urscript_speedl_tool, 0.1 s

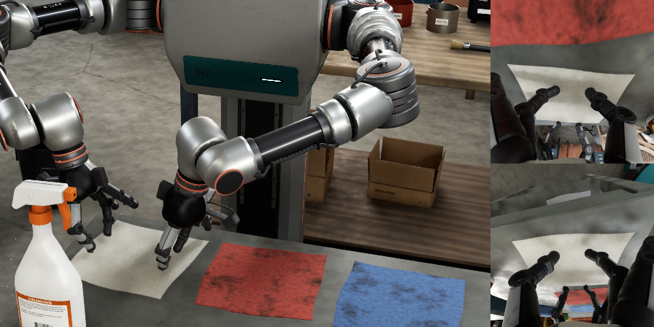R -259 796 1283, 26 96 -10, 38 0 93, 39, tips 0 -29 145, 23 103 129, 0 28 147, -23 103 129. L -120 796 1227, -26 96 10, -37 0 -93, 39, tips 0 30 145, 23 -103 129, 0 -27 146, -23 -103 129. Camera 1604, 1 45 89, 100 -1 0

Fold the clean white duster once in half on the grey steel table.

speedl(in_tool([0.003, 0.001, 0.035, 0.00, 0.00, 0.00]), a=5) # right
rq_move(174) # right
set_thumb([0.000, 0.000, 0.000]) # right
set_index([0.000, 0.000, 0.000]) # right
set_middle([0.000, 0.000, 0.000]) # right
set_ring([0.000, 0.000, 0.000]) # right
speedl(in_tool([0.011, 0.002, 0.029, 0.00, 0.00, 0.00]), a=5) # left
rq_move(175) # left
set_thumb([0.000, 0.000, 0.000]) # left
set_index([0.000, 0.000, 0.000]) # left
set_middle([0.000, 0.000, 0.000]) # left
set_ring([0.000, 0.000, 0.000]) # left
